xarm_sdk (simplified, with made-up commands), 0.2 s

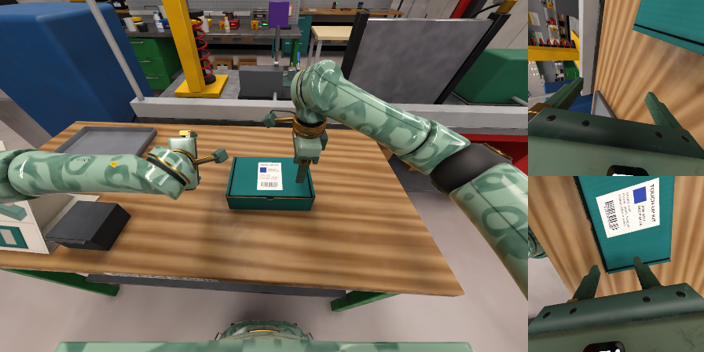R 479 -93 159, 1 1 -100, 100 -3 1, 60. L 514 192 168, 81 15 -57, -58 1 -82, 110. Base. Head 0 48. Camera 149 0 502, 66 0 -75, 0 -100 0
right.set_servo_cartesian([479.1, -92.8, 159.0, 179.3, -0.4, 88.5])
right.set_gripper_position(463)
left.set_servo_cartesian([514.3, 192.2, 167.7, -124.8, 5.3, -83.1])
left.set_gripper_position(849)
base.move(0.0, 0.0, 0.0)
head.move(0.0, 48.3)

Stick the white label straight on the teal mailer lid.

right.set_servo_cartesian([466.2, -151.7, 175.7, 179.9, -0.1, 88.4])
right.set_gripper_position(559)
left.set_servo_cartesian([514.2, 192.5, 167.4, -124.8, 5.3, -83.0])
base.move(0.1, 0.1, 0.0)
